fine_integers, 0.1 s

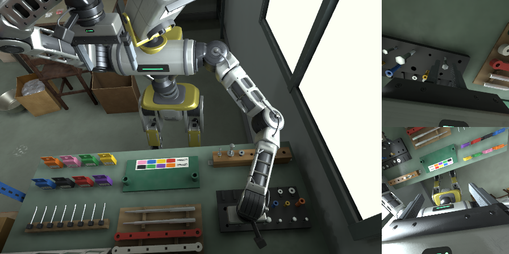R 275 -51 545, 0 0 -100, 0 -100 0, 110. L 537 322 79, 0 0 -100, 11 -99 0, 27. Base. Camera 715 207 881, -58 -9 -81, -7 100 -6
27489,-5104,54464,-31412,14,9,11000,53742,32213,7865,-31345,-1731,7,2719,0,0,0

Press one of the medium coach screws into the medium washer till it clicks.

27486,-5109,54443,-31412,13,9,11000,53809,32153,7855,-31345,-1731,-4,19,-8,-4,-1
